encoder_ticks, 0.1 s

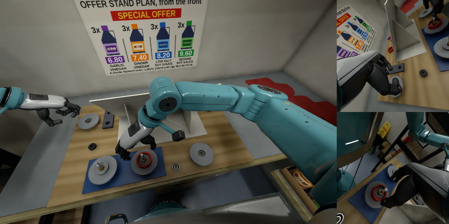R joints 75 19 -77 116 80 -70 -7, 309 50 139, 0 -5 -100, -18 98 -5, 68, tips 15 5 124, 21 88 125, 4 88 125. L joints 40 53 -15 100 84 -88 -35, 472 316 155, 0 0 -100, -51 86 0, 17, tips 17 -25 107, 17 -69 108, 6 -43 74. Torso joints 353. Base. Camera 130 -15 526, 65 -11 -75, -16 -99 0
2905,2264,1177,3373,2963,1250,1968,68,15,5,124,21,88,125,4,88,125,2508,2647,1872,3185,3004,1051,1652,17,17,-25,107,17,-69,108,6,-43,74,353,0,0,2048

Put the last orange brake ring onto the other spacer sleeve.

2905,2263,1177,3373,2962,1250,1968,69,15,4,124,21,88,125,4,88,125,2508,2647,1872,3185,3005,1051,1652,17,17,-25,107,17,-69,108,6,-43,73,353,-6,21,2004
